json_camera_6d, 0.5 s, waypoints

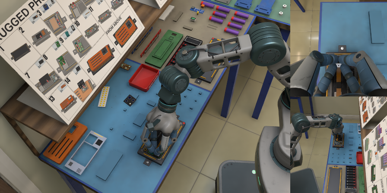R 36 175 1126, -19 86 47, -27 -50 82, 13, tips 0 -13 156, 12 0 156, 0 19 158, -18 0 158. Base. Camera 1061, -8 -58 -81
{"arm": {"position": [0.036, 0.175, 1.126], "rotation": [-0.945, -0.034, -0.326, -0.266, -0.503, 0.822], "gripper": 0.013, "thumb": [0.000, -0.013, 0.156], "index": [0.012, 0.000, 0.156], "middle": [0.000, 0.019, 0.158], "ring": [-0.018, 0.000, 0.158]}, "base": [0.000, 0.000, 0.000]}

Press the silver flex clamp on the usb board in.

{"arm": {"position": [0.037, 0.171, 1.121], "rotation": [-0.946, -0.031, -0.321, -0.263, -0.503, 0.823], "gripper": 0.027, "thumb": [0.000, -0.023, 0.158], "index": [0.023, 0.000, 0.157], "middle": [0.000, 0.024, 0.157], "ring": [-0.024, 0.000, 0.157]}, "base": [0.000, 0.000, 0.000]}
